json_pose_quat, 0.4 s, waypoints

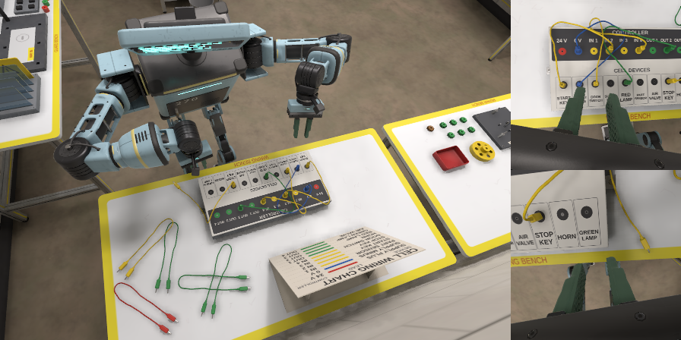R 408 -101 178, -1 6 -100, 4 -100 -6, 28. L 474 266 282, 40 -15 -90, -35 -94 0, 28. Base. Camera 894 -157 1056, -40 24 -88, 41 91 7
{"right": {"position": [0.408, -0.101, 0.178], "rotation": [0.029, -0.999, -0.018, 0.004], "gripper": 0.028}, "left": {"position": [0.474, 0.266, 0.282], "rotation": [0.039, 0.961, -0.171, 0.216], "gripper": 0.028}, "base": [0.000, 0.000, 0.000]}

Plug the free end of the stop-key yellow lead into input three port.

{"right": {"position": [0.391, -0.177, 0.152], "rotation": [0.018, -0.973, 0.031, 0.226]}}
